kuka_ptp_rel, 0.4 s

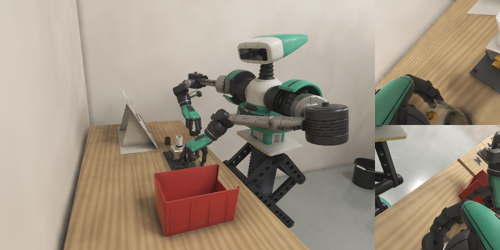R joints 97 62 -91 124 117 -63 -48, 346 -95 127, -2 0 -100, -22 97 0, 29, tips 15 23 124, 24 67 125, 6 67 125, -10 42 56, -22 42 51. L joints 107 60 -112 135 50 -62 72, 423 121 81, 0 0 -100, -97 26 0, 47, tips 15 -14 124, 24 -75 126, 7 -76 126, -10 -42 56, -22 -41 51. Torso joints 257. Base. Camera 719 833 511, -32 -89 -33, -94 33 4

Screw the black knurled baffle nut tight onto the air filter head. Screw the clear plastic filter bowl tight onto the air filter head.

R: PTP_REL {A1 1.64, A2 -10.64, A3 3.28, A4 -14.90, A5 3.27, A6 -5.18, A7 -1.51}
R: GRIP(14.2)
L: GRIP(31.8)
